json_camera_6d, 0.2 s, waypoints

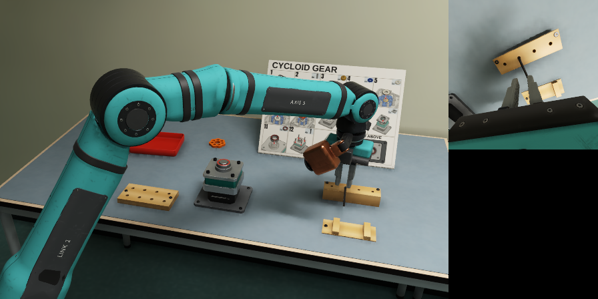R 312 83 1208, 0 87 49, 90 21 -38, 18. Camera 749, -1 -87 -49
{"arm": {"position": [0.312, 0.083, 1.208], "rotation": [0.438, -0.444, 0.782, 0.899, 0.212, -0.383], "gripper": 0.018}}

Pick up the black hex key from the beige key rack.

{"arm": {"position": [0.319, 0.093, 1.218], "rotation": [0.311, -0.467, 0.828, 0.950, 0.150, -0.273], "gripper": 0.021}}
